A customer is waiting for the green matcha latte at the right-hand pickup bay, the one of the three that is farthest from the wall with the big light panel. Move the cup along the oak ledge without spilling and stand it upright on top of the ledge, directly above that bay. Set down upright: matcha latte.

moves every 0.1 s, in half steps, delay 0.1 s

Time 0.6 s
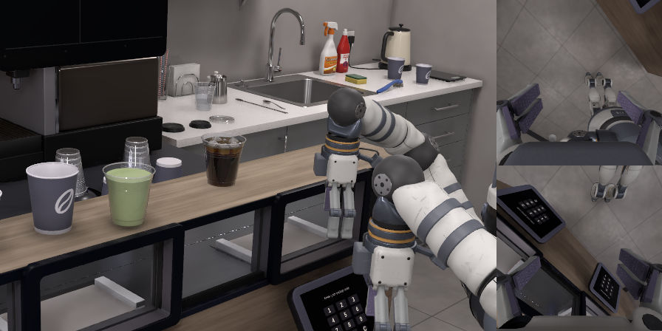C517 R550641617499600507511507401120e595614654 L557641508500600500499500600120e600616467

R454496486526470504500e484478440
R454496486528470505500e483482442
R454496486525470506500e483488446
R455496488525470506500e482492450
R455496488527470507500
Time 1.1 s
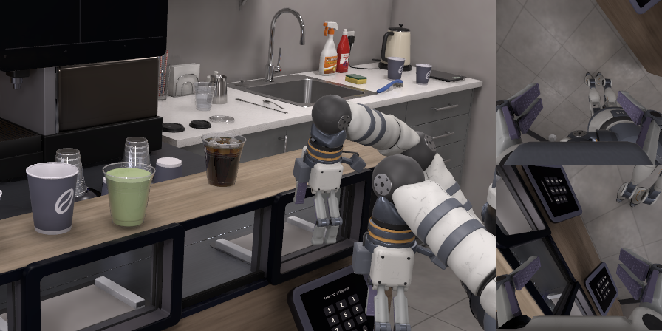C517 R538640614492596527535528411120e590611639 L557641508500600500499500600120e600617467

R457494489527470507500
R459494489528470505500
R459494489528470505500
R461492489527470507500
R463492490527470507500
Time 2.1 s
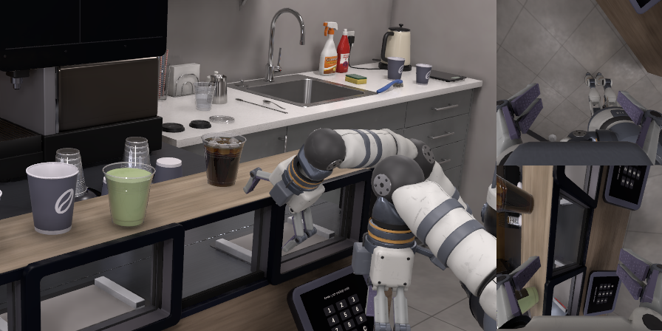C517 R519636609463572558566564462120e586610622 L557641508500600500499500600120e600616467

R469490491528472505500
R469490491528472505500
R471490491530472505500
R473490491530474505500
R473488491530474503500
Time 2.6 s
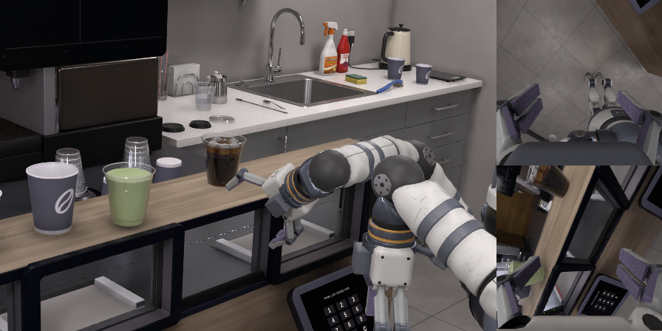C517 R511634606445553564569572499120e586610621 L557641508500600500499500600120e600616467

R475488492530474503500
R475488492530474503500
R477488494530474503500e502498511
R475488494530474501500e500500514
R475490494530474501500e493506519
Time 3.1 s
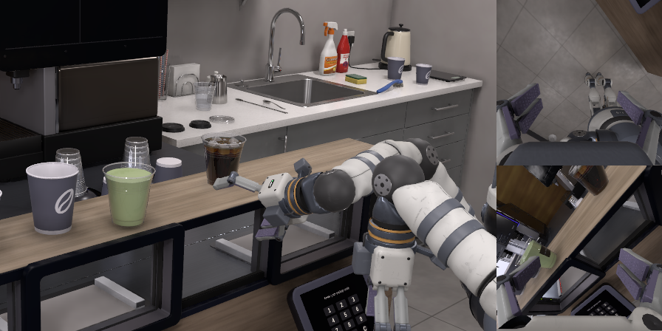C517 R505631605431537562565570531120e587609622 L557641508500600500499500600120e600616467

R477490494530476501500e486514526
R477488494530476501500e483516530
R475486494530476501500e485516530
R475488494532476501500e487516530
R472492495533476499500e487518530
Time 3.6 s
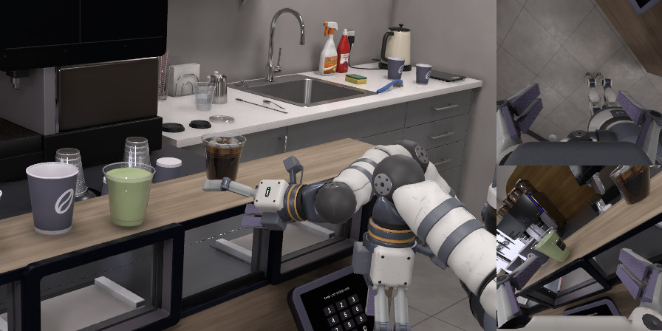C517 R499628603418520554555557561120e583613628 L557641508500600500499500600120e600616467

R472488495531476499500e489518531
R470488497531476497500e493512527
R470488495531476497500e500506522
R468488497531476495500e503502519
R464492498532478493500e501504518
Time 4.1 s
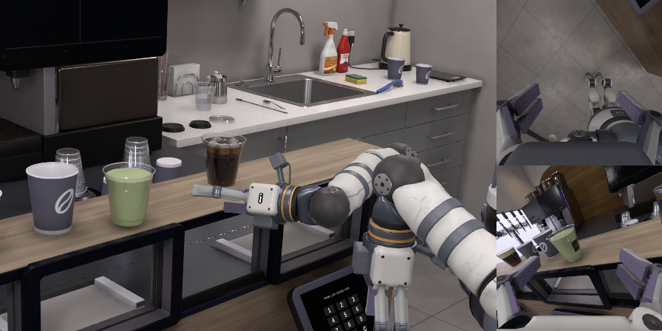C517 R491625602409510540541534584120e582616634 L557641508500600500499500600120e600617467

R458490497532478493500
R454490498532478491500
R452496498530478489500
R452494498526480490500
R460496499520484491500
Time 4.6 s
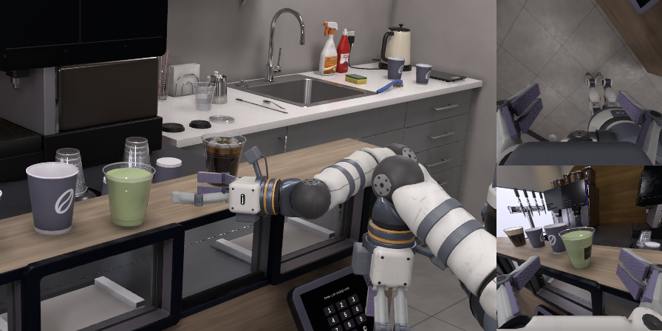C517 R479623601404509526526507596120e581617636 L557641508500600500499500600120e600616467

R470498499513490494500
R484500499507494497500
R494500499
hold
hold
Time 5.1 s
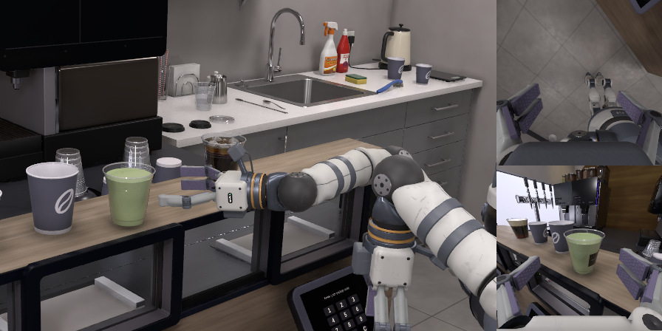C517 R475623601403510521521500598120e580618635 L557641508500600500499500600120e600616467

hold
R488506508
R475514516e485518504
R451520526498500498500e474528498
R434520530e467536490
R431512527
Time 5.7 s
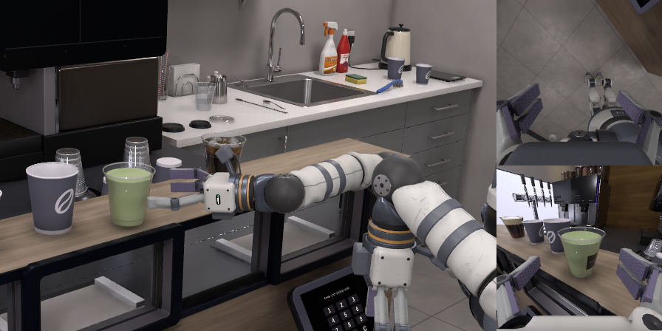C517 R466626606403512521521500598120e576622635 L557641508500600500499500600120e600616467

R438508520
R453502512
R473500506
R488500502
hold
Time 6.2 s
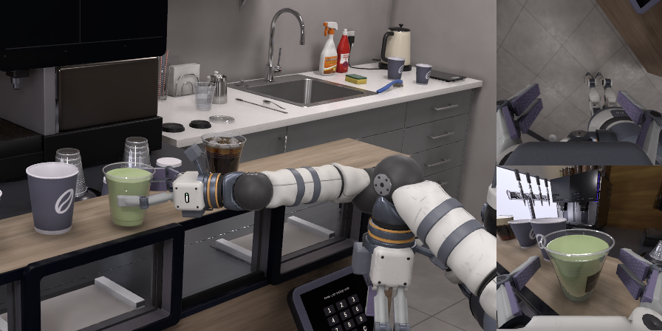C517 R456627609403512521521500598120e571628629 L557641508500600500499500600120e600616467

hold
hold
R496500501500500500482
R491500503500500500471
R489500502
R492500501500500500466
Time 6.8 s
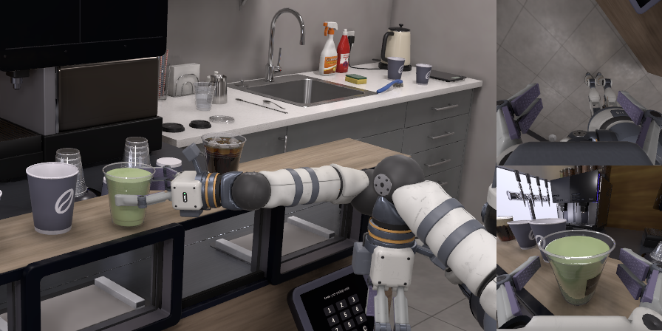C517 R454627609403512521521500598105e570629628 L557641508500600500499500600120e600616467

R494498501
R494498501500500500495
R494500501
R496500501
hold
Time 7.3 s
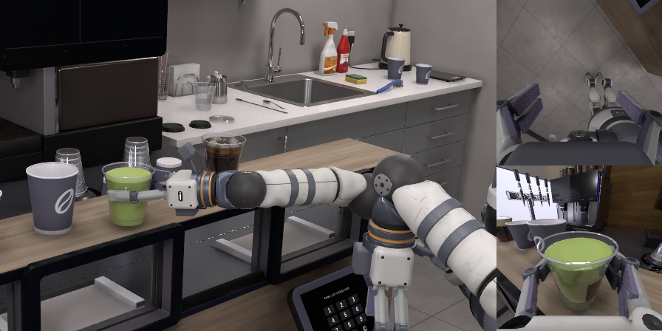C517 R453627609403512521521500598081e569630627 L557641508500600500499500600120e600616467

hold
hold
R498502500500500500491
hold
hold
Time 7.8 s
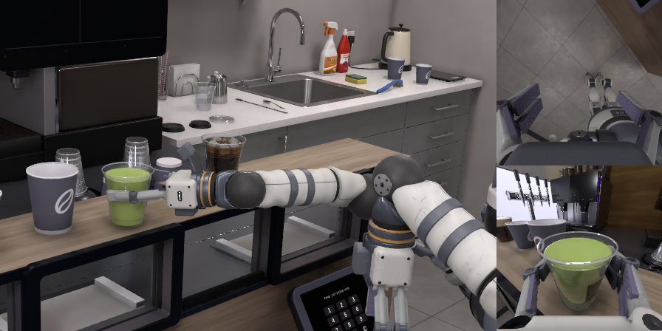C517 R453627609403511521521500598081e569630627 L557641508500600500499500600120e600616467

R500500502
hold
hold
R500498500
R500492500
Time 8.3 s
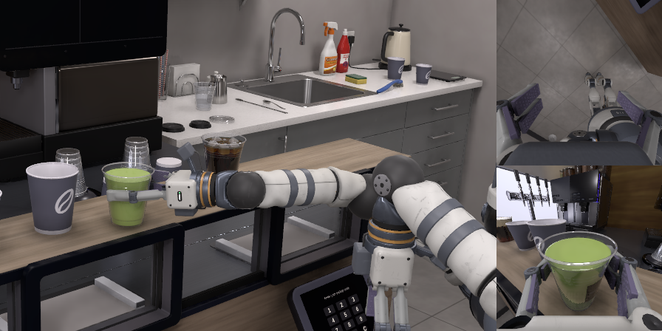C517 R453627609403511521521501598077e569630627 L557641508500600500499500600120e600616467

R500482500
R500472500
R502472498
R502476500
R500484500
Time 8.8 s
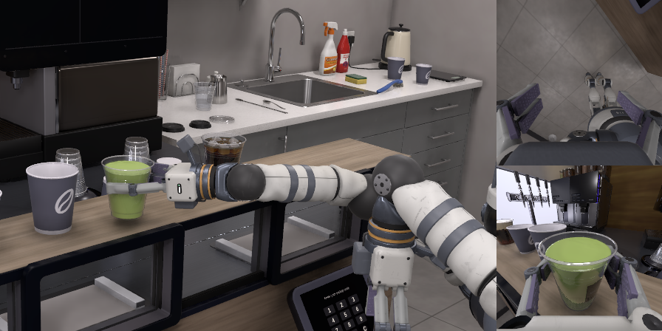C517 R453622610403512521521500598077e569629624 L557641508500600500499500600120e600616467

hold
hold
hold
R502498500
hold
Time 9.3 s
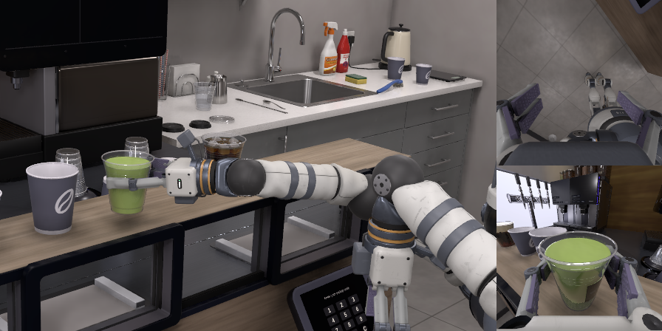C517 R453621610403512521521500598077e569629624 L557641508500600500499500600120e600616467

hold
hold
hold
hold
hold
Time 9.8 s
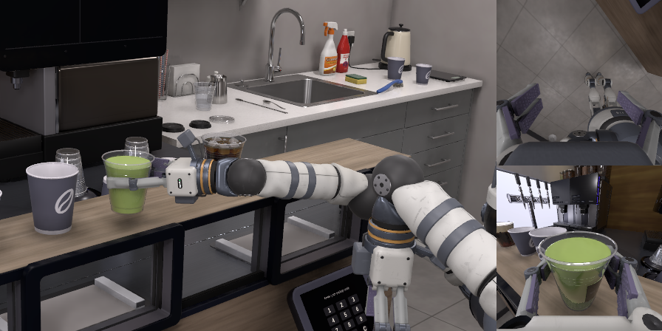C517 R453621610403512521521500598077e569629624 L557641508500600500499500600120e600616467

hold
hold
hold
hold
R504498501500502502500
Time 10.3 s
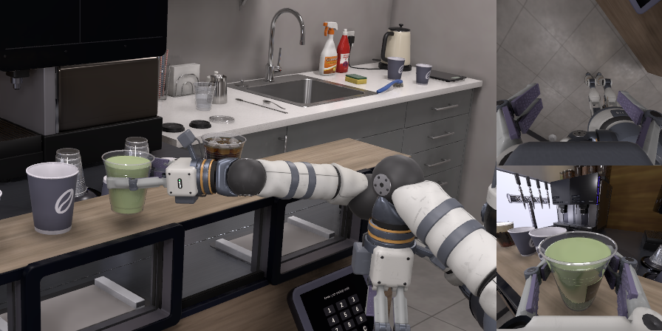C517 R453621610403512521521500598077e569629624 L557641508500600500499500600120e600616467

R512498504502504502500
R526498512502508502500
R541498521500512500500e519478534
R558498528500516498500
R571500534500516498500
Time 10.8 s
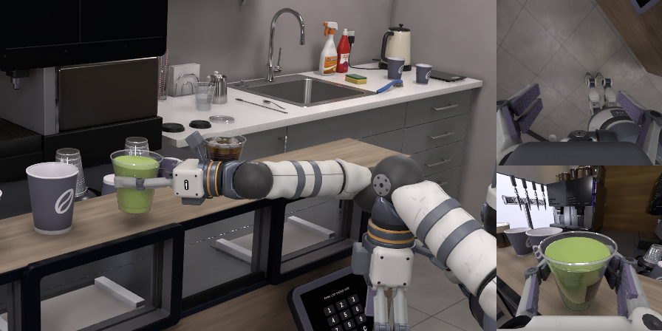C517 R459621612404510527528500596077e573624630 L557641508500600500499500600120e600617467

R586498541500516500500
R596498546498514498500e554466566
R597500551498512498500e550482575
R597500553498512498500e541504584
R596500557500510498500e536524589
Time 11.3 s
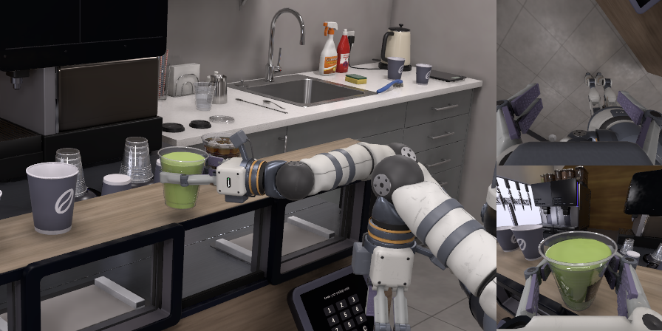C517 R482621623408510538538500593077e586618649 L557641508500600500499500600120e600616467

R593498560500508498500e532538588
R590498566500508498500e532552590
R585494571e531556582
R581500576498506500500e534566579
R578498582e543564572
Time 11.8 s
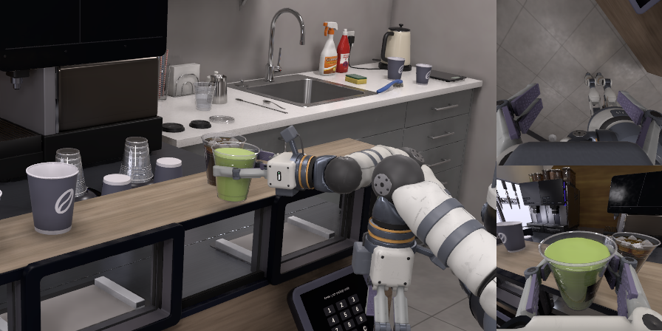C517 R506621639410510542542500591077e595631671 L557641508500600500499500600120e600616467

R571500587500504500500e552564567
R566496592e557564560
R559500597e558568552
R550500600e561566545
R543498605
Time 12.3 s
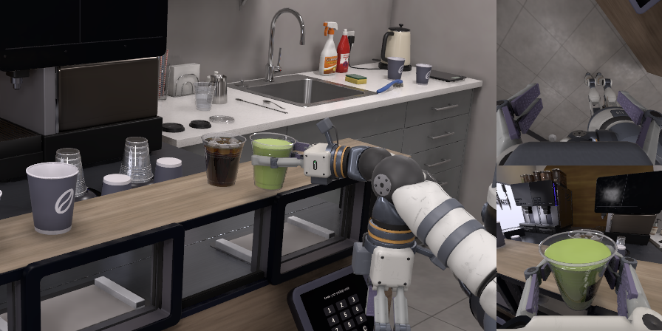C517 R522621661411510543544500590077e610648686 L557641508500600500499500600120e600616467

R539498606500502500500
R535498607
R531500607500502500500
R526504600
R523508591500504500500
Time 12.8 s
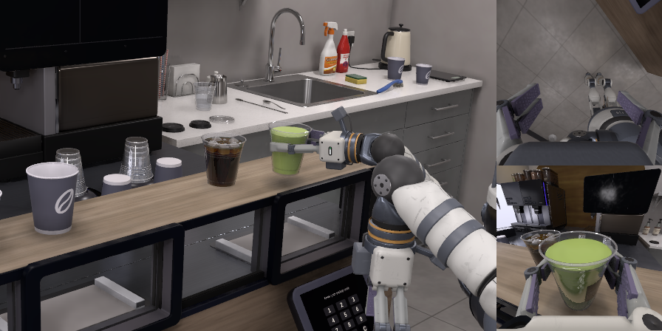C517 R531621688411511544544500590077e625661691 L557641508500600500499500600120e600616467

R517512578
R514512563
R510512548
R508508536
R505510521
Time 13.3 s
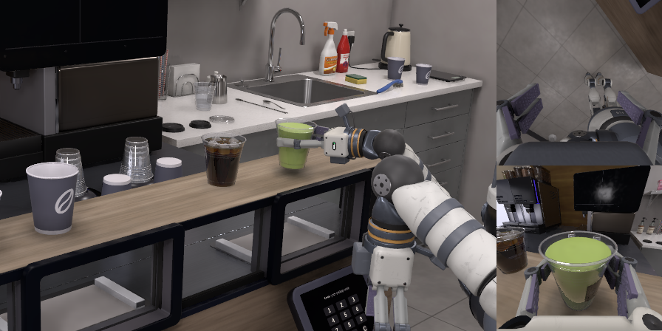C517 R535624705411511545545500589077e631667692 L557641508500600500499500600120e600616467

R501510506
R500512500
R502510500
hold
hold
